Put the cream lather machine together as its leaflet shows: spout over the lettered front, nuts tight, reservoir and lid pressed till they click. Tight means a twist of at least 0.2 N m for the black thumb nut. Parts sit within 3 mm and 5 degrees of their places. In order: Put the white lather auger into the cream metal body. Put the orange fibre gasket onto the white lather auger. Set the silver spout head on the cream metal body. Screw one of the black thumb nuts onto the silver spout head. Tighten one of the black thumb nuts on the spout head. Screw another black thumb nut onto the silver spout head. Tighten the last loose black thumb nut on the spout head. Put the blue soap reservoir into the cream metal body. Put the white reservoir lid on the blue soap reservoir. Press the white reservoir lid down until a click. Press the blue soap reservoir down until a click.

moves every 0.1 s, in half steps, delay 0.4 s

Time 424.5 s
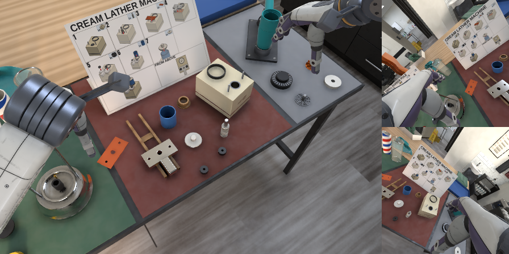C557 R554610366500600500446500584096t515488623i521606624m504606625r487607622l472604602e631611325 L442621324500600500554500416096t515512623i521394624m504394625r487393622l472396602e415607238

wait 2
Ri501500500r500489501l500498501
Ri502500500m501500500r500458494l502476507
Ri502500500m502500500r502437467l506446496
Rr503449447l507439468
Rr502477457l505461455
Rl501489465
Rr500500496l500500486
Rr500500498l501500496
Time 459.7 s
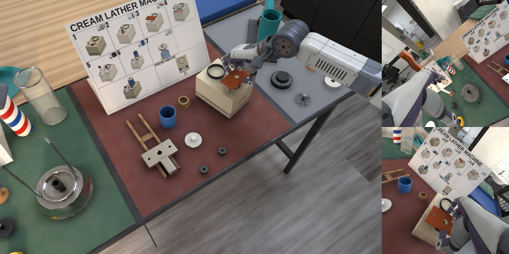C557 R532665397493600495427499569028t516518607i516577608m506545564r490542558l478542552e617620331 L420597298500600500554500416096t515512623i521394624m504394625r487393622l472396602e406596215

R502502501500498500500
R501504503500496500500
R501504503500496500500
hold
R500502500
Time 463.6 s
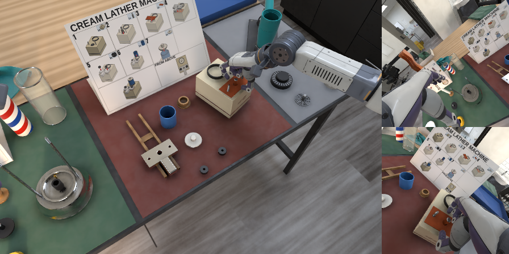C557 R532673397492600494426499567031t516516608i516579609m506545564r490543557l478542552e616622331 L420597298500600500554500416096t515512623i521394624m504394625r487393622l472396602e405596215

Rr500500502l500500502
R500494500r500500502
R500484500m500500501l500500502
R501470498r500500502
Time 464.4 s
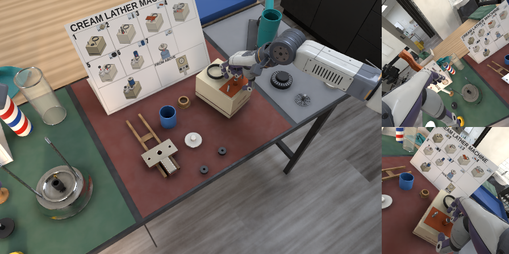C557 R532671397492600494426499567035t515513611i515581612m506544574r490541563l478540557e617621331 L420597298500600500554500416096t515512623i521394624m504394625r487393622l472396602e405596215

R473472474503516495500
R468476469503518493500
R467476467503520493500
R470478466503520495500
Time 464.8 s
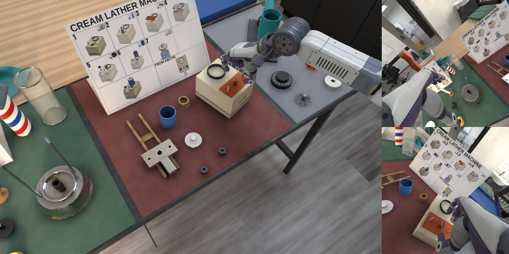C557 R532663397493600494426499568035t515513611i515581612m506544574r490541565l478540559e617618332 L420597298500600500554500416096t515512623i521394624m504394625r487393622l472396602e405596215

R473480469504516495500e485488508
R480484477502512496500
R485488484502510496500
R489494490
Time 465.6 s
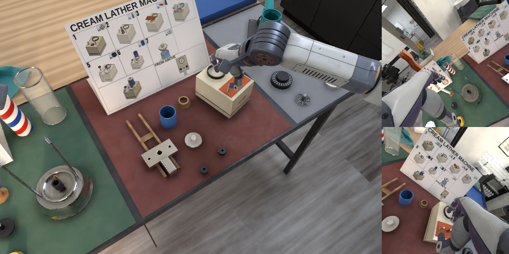C557 R521653385500600500446500584035t515513611i515581612m506544574r490541566l479539560e612615334 L420596298500600500554500416096t515512623i521394624m504394625r487393622l472396602e406596215

Rt500499501i500503501m500500501
Rt501490507i500514503m499504513r500499505l500500501
Rt501474508i502531501m498525534r498509529l500500515
Rt500461500i505537496m498564537r496544548l497521540
Rt499462488i506531492m499578519r494581535l492562538
Rt498476487i504519493m500557501r496574511l490583507
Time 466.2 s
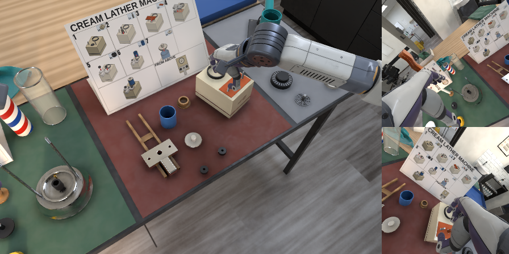C557 R520652384500600500446500584035t515512611i515582612m506544574r490541566l479539560e611615335 L420597298500600500554500416096t515512623i521394624m504394625r487393622l472396602e405596215

Rt499489491m500526494r502548490l491564484
Rm500510495r503519491l499526484
Rt501498497r503509495l501508492
R497502496500504500500t501507507i500488510m500490509r501490509l504492508
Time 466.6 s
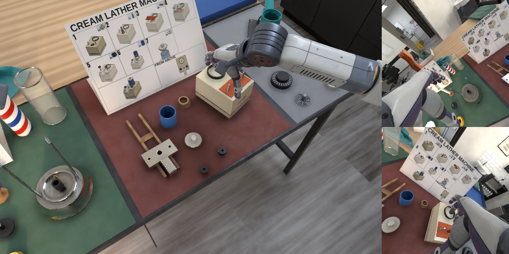C557 R520652384500600500446500584096t516475616i519621611m504601616r485581615l476560601e611615335 L420597298500600500554500416096t515512623i521394624m504394625r487393622l472396602e405596215

R491506491500512500500t500512509m500489509r500488510
R481510484500520500500t500511508i500486510m500489509r500487510l502490510
R472512475500526500500t500509506r500494504l500496504
R467514471500530500500m500496503l500498502
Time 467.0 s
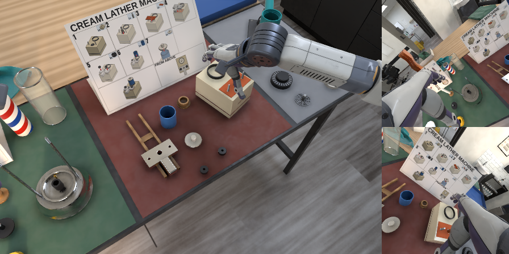C557 R520652384500600500446500584096t515464607i521630607m504628609r487629606l469622587e611615335 L420597298500600500554500416096t515512623i521394624m504394625r487393622l472396602e405596215

R466516473500532500500t500504502l500499501
R468516474500534500500t500501501i500496502m500497501r500499500
R466518473500534500500t500494496i500500501m500499500
R465518470501532498500t500499499i500501500e443506508
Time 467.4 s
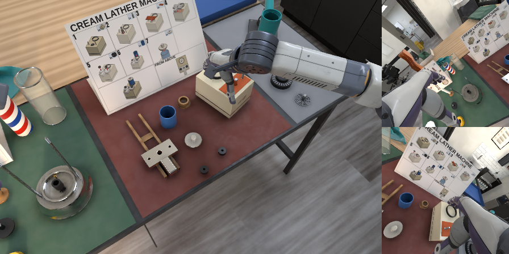C557 R516654381500600500458500591096t515476616i521615619m504617619r487616616l472613596e607616336 L420597298500600500554500416096t515512623i521394624m504394625r487393622l472396602e405596215

R465518470499532497500t500510503i500496501m500497501
R465516472500532500500t500524508i500488504m500494502
R467518471500534500500t500501501i500501500m500501500
R466516473500534500500t500502500i500499500m500499500
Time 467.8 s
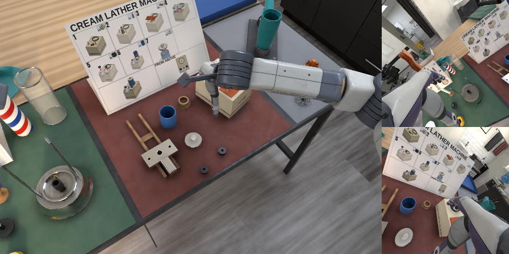C557 R509658375499600500482500598096t515478618i521612620m504614620r487615617l472612597e597619338 L420596298500600500554500416096t515512623i521394624m504394625r487393622l472396602e406596215

R466516473498532499500t500488496i500507497m500504499
R466514473498532499500i500504498
R466514473500532500500e437508492
R466516473501532498500
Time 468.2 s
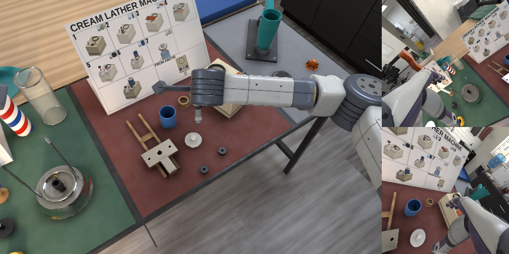C557 R502661368500600500507500600096t515492623i521606623m504610622r487615617l472612597e584621339 L420597298500600500554500416096t515512623i521394624m504394625r487393622l472396602e405596215

R468516474501532498500e439494489
R466516473500532500500e441486489
R467518471500532500500e442486488 Le500496496
R467524471500532500500e440492482
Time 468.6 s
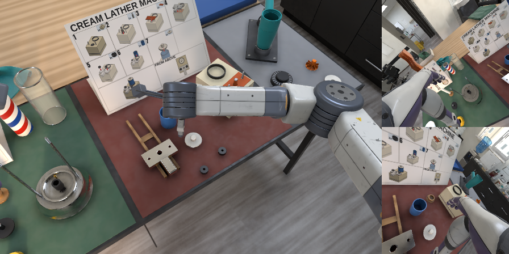C557 R495664363500600499529501596096t515481619i521613620m504614621r487615617l472612597e570624337 L420597298500600500554500416096t515512623i521394624m504394625r487393622l472396602e405596215

R466528475500532500500e440494478
R466538475500530500500e441496476
R466548475500528500500e440496473
R468548478500526500500e445498472
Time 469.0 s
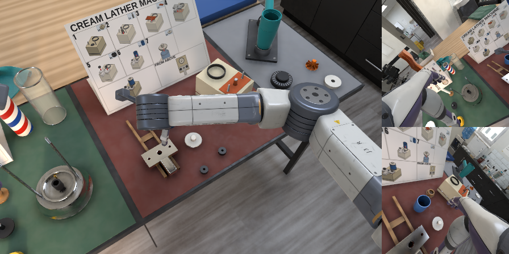C557 R488669356500600500554500584096t515480619i521613620m504614621r487615617l472612597e557622334 L420597298500600500554500416096t515512623i521394624m504394625r487393622l472396602e406596215

R474546481500522500500
R479538483500518500500
R485528486499514502500e474512481
R492518489499508502500
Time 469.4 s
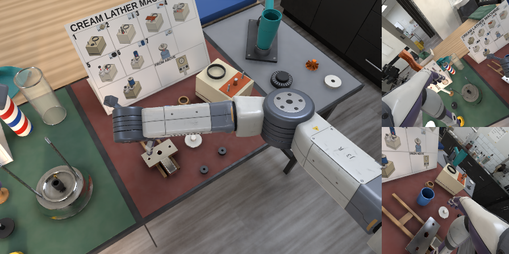C557 R480677351500600500572500570096t515480619i521613620m504614621r487615617l472612597e544621329 L420597298500600500554500416096t515512623i521394624m504394625r487393622l472396602e405595214

hold
R500502500
hold
hold
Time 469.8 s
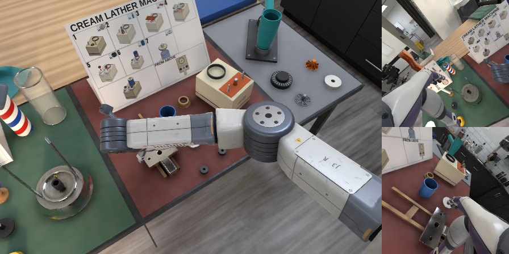C557 R476685347500600500580500559096t515480619i521613620m504614621r487615617l472612597e535624323 L420597298500600500554500416096t515512623i521394624m504394625r487393622l472396602e405595214

R500502500
R501506498
R501512498
R501516498
R500516500
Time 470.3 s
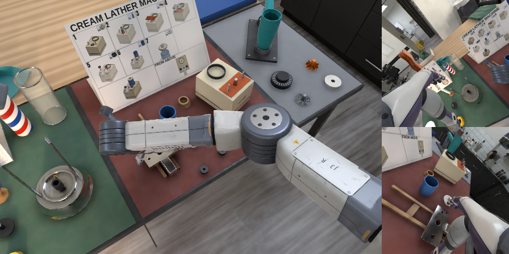C557 R475686346500600500582500558096t515480619i521613620m504614621r487615617l472612597e535624323 L420596298500600500554500416096t515512623i521394624m504394625r487393622l472396602e406595214

R498516499
R498514499
R501512498
R501508498
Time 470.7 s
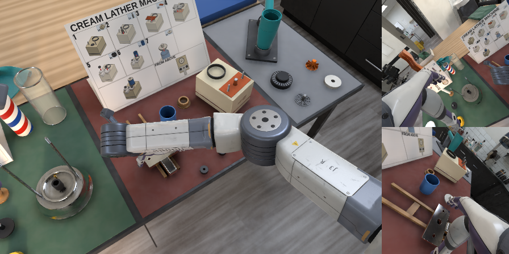C557 R475689346500600500582500558096t515480619i521613620m504614621r487615617l472612597e535626322 L420597298500600500554500416096t515512623i521394624m504394625r487393622l472396602e406595214

R500506500
hold
R500502500
hold
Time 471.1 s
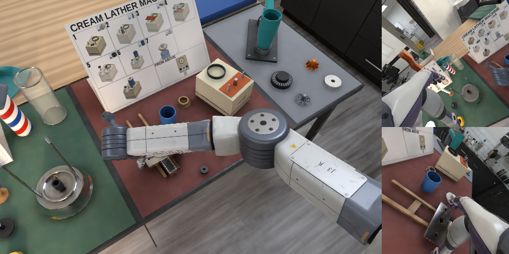C557 R475692346500600500582500558096t515480619i521613620m504614621r487615617l472612597e534627321 L420597298500600500554500416096t515512623i521394624m504394625r487393622l472396602e405595214

hold
Rt500505502i500495503m500494503r500495503l500490507
Rt500512506i500489506m500488505r500489505
Ri500488505r500489504
Rt500509503i500493503m500491502r500490502l500497502
Rt500498499i500502499m500499500l500497501
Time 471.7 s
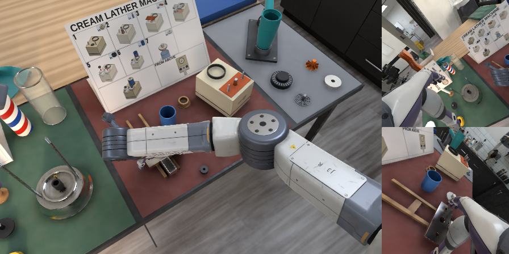C557 R475693346500600500582500558096t515480619i521613620m504614621r487615617l472612597e534628321 L420597298500600500554500416096t515512623i521394624m504394625r487393622l472396602e405595214

Rt500513503i500495502m500496501r500498500l500498501
Rt500531504i499484504m500492501
Rt501546502i499477504m500488501
Rt502543501m500488500
